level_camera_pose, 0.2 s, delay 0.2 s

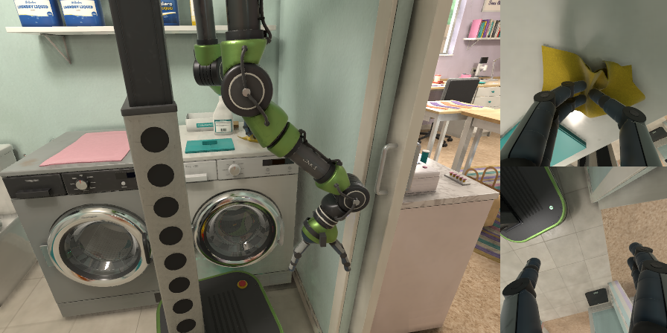R 180 551 564, 8 100 0, 100 -8 -2, 126, tips 0 -75 146, 12 74 147, -12 74 147. L 4 400 1287, 0 100 1, 78 1 -63, 2, tips 0 16 145, 12 -4 146, -12 -2 146. Base. Camera 1282, -1 41 91, 100 2 0
R545638391508600500600492498126t500500500i500500500m500500500 L501600572500600501578501437002t500500500i500500500m500500500 B500500500

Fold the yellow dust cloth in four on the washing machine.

L501595572500600500578500437000t500492497i500506497m500507497
